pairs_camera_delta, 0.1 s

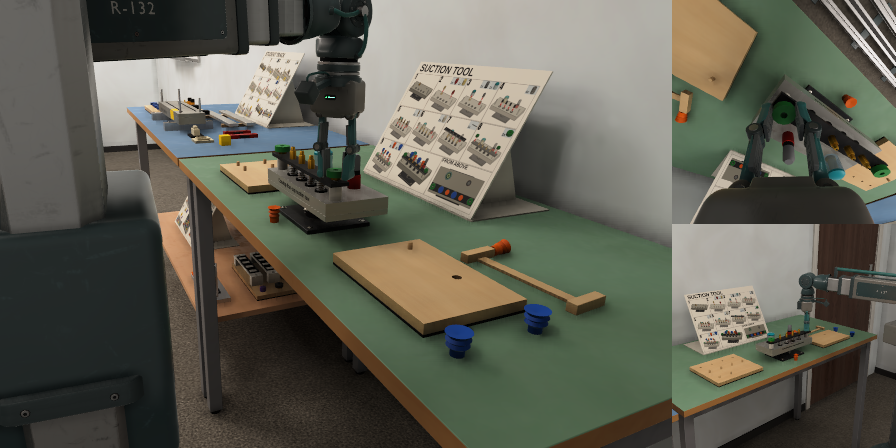R 0 -87 853, -3 95 30, -90 -15 40, 28. Base. Camera 1109, 2 -95 -32

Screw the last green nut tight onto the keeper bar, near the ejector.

position x=+0 y=+0 z=+0 rotation rx=+0.2 ry=-11.9 rz=-4.0 grip=+15
